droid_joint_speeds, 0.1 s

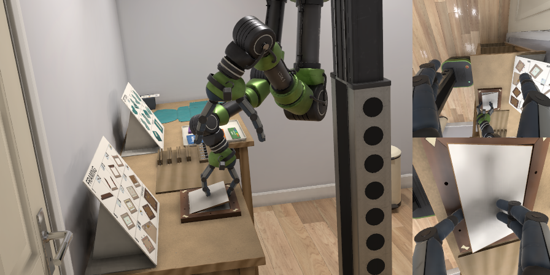R joints -41 8 73 18 -102 41, 380 54 843, 21 0 -98, 98 0 21, 50, tips 0 -35 145, 12 33 147, -12 33 146. L joints 54 6 129 37 -108 138, 358 497 1157, 2 2 -100, 99 -14 2, 126, tips 0 75 145, 12 -74 147, -12 -74 147. Torso joints 792. Base. Camera 447 1669 1502, -3 -96 -28, -99 6 -11

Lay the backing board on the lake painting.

[-0.04, -0.08, 0.20, -0.07, -0.01, 0.06, 0.61, 0.000, 0.000, 0.000, 0.000, 0.000, 0.000, 0.000, 0.000, 0.000, 0.00, 0.00, 0.00, 0.00, 0.00, 0.00, 0.00, 0.000, 0.000, 0.000, 0.000, 0.000, 0.000, 0.000, 0.000, 0.000, 0.000, 0.000, 0.000, 0.00]
